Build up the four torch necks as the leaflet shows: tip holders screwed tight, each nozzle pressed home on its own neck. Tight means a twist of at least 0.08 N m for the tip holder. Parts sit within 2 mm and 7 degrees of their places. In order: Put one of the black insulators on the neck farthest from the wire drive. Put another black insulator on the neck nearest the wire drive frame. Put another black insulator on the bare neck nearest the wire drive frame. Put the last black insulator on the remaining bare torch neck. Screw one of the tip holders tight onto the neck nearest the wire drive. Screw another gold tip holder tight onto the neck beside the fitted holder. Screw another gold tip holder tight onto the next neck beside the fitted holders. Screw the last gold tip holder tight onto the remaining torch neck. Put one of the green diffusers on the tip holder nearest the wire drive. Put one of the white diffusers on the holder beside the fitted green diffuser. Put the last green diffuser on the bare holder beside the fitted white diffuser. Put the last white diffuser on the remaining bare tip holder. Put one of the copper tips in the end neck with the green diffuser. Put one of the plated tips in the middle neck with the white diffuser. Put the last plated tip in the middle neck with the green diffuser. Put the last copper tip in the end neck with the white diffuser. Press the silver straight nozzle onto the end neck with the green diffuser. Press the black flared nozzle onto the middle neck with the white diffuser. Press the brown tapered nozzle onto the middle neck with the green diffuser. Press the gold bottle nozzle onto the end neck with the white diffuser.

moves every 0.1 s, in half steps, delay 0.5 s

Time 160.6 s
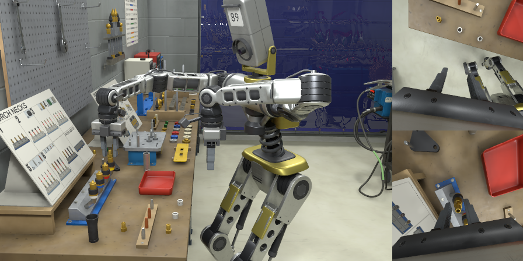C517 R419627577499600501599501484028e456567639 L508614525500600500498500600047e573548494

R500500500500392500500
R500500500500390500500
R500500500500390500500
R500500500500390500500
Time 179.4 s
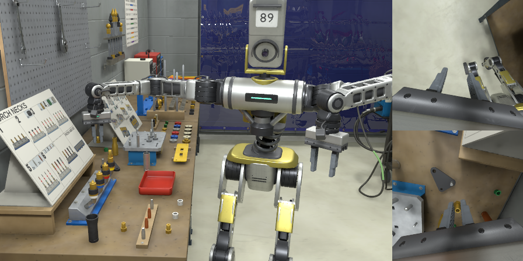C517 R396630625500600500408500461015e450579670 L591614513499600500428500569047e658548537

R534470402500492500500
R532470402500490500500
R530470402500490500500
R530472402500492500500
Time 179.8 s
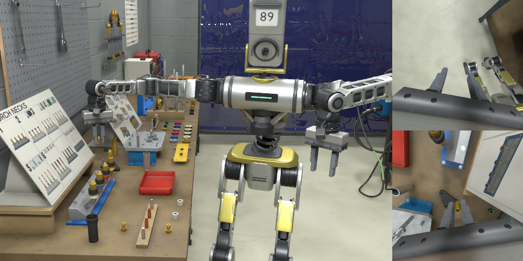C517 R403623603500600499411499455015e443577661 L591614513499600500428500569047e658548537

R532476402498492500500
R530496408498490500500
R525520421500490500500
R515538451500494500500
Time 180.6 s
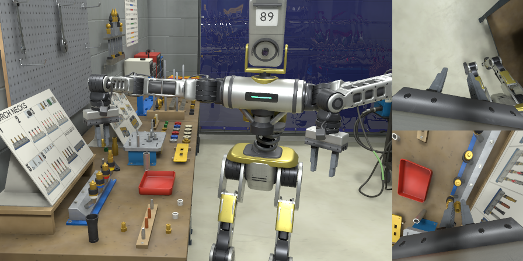C517 R417614562500600500418500443015e433571630 L591614513499600500428500569047e658548537

R500504500
hold
hold
hold
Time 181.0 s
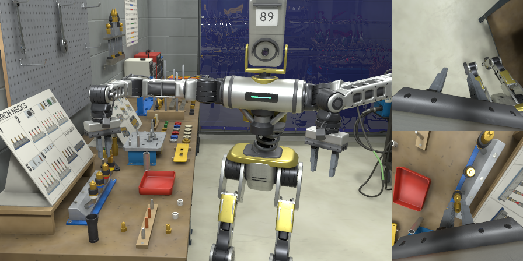C517 R418621558501600499419500441015e433572629 L591614513499600500428500569047e658548537

R502506498
R502512498
R502514498
R500512500
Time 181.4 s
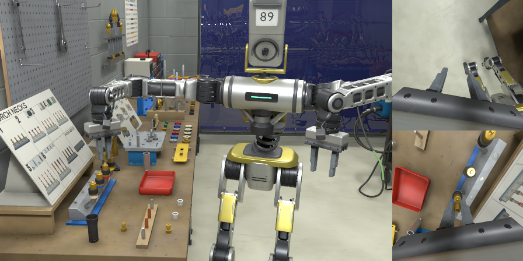C517 R418622558500600499419500441015e433572629 L591614513499600500428500569047e658548537

R500512500
R500512500500506500500
R500508500500544500500
R500502502502584500500
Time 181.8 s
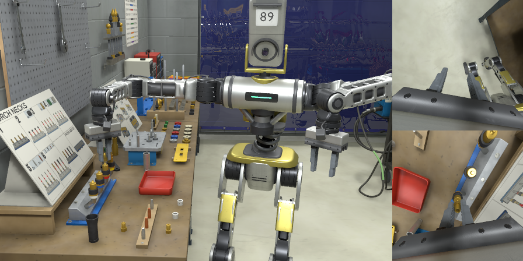C517 R419624557500600499419500441015e433573629 L591614513499600500428500569047e658548537

R498502502500604500500
R498502502500608500500
R498502502500610500500
R500502502500610500500
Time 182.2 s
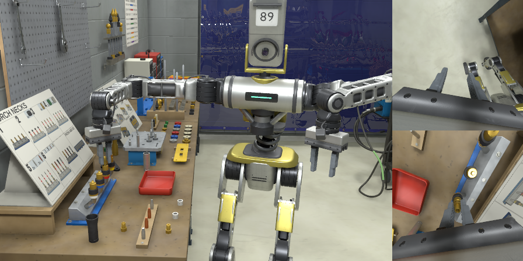C517 R419626557500600499412500452015e433573629 L591614513499600500428500569047e658548537

R500502502500608500500
R500502502500608498500
R500502502500608498500
R500502502500608498500
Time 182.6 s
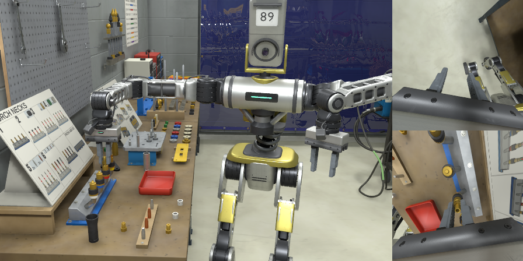C517 R418626557500600499404500527015e433573629 L591614513499600500428500569047e658548537

R500500502500608498500
R500500502500610500500
R500500502500610500500
R500500502500608498500
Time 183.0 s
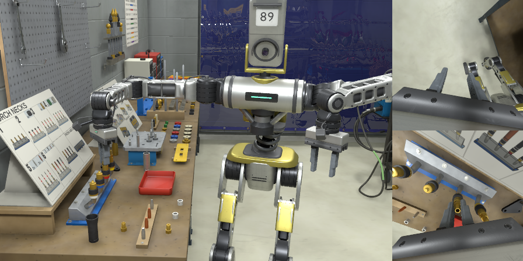C517 R418626558499600499452500588015e433574629 L591614513499600500428500569047e658548537

R500500502500608498500e500494500 Le500500502
R500500502500608500500
R500500502500608500500
R500500504500602498500
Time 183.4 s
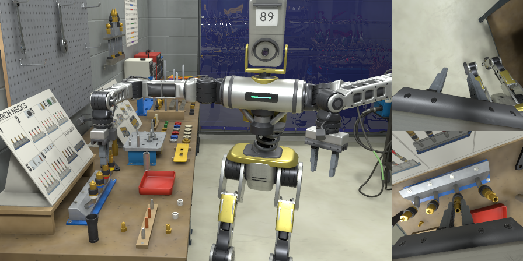C517 R418626558499600500530501595015e433574629 L591614513499600500428500569047e658548537

R500500504500566500500
hold
R500500502
hold
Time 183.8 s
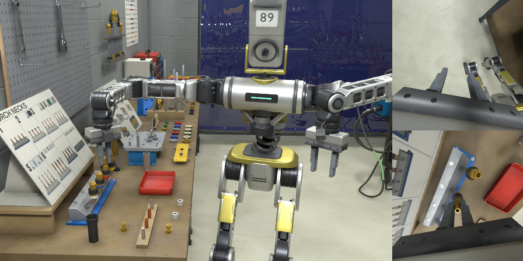C517 R419626558499600500589501546015e433573629 L591614513499600500428500569047e658548537

R500500502500500500514
R500500502500500500512
hold
hold
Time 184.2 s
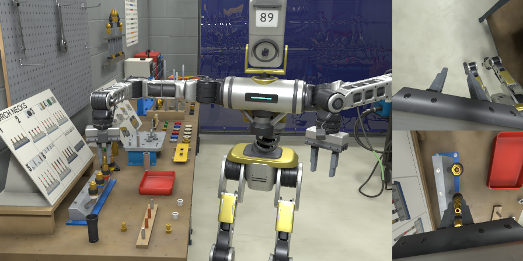C517 R419626558500600500598500518015e433573629 L591614513499600500428500569047e658548537

R500500500500492500500
R500500500500454500500
R500500498500414500500
R500500498500394500500
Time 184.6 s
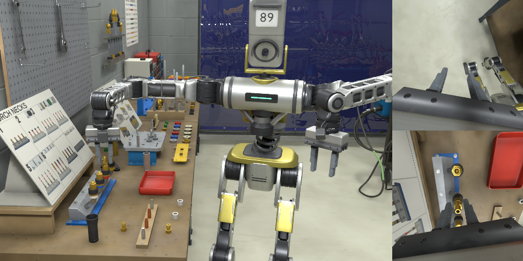C517 R419626558500600500598500518027e433573629 L591614513499600500428500569047e658548537

R500500498500392500500
R500500500500390500500
R500500500500390500500
R500500500500390502500
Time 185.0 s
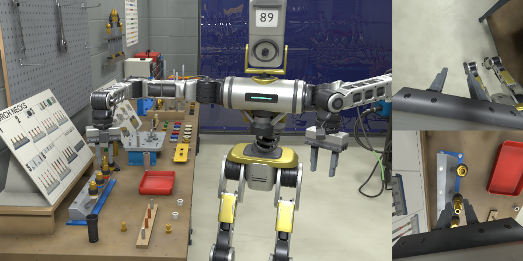C517 R419626558500600500592500539027e433573629 L591614513499600500428500569047e658548537

R500500500500390502500e500494500 Le498500500
R500500500500390500500
R500498500500392500500
R500500500500392500500
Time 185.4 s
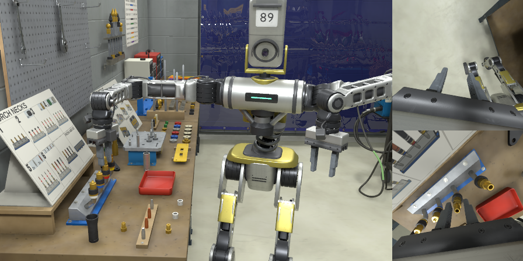C517 R419626558500600500526500597027e433574629 L591614513499600500428500569047e658548537

R498500500500390500500
R500500500500390500500
R500500500500390500500
R500500500500390500500
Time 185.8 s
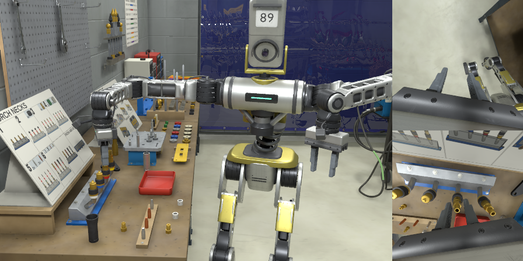C517 R419626558500600499449500586027e433573629 L591614513499600500428500569047e658548537

R500500500500390500500
R500500500500390500500
R500500500500390500500
R500500500500392500500
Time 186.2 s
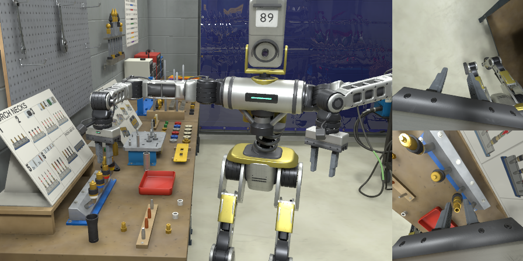C517 R419626558500600499402500522027e433574629 L591614513499600500428500569047e658548537

R500500500500392500500e500492502 Le500500500
R500500500500390500500
R500498500498390500500
R500502500500390500500
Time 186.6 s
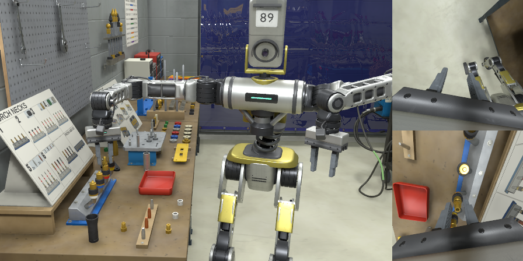C517 R419626558500600500417500445027e433574629 L591614513499600500428500569047e658548537

R500500500500390500500
R500500500500390500500
R500500500500398500500
R500500500500436500500
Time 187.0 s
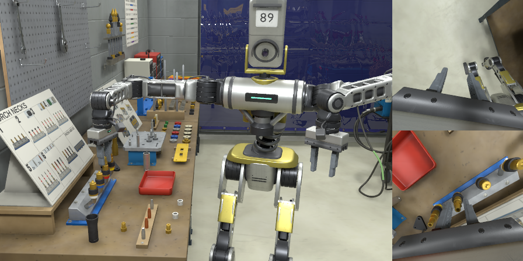C517 R419626558501600500482500402027e433573629 L591614513499600500428500569047e658548537

R500500500500476500500
hold
R500500500500500500473
hold
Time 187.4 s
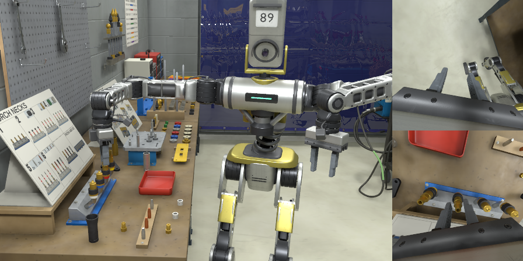C517 R419626558501600500550500413027e433573629 L591614513499600500428500569047e658548537

hold
hold
R498500502500508502500
R498500502500546502500
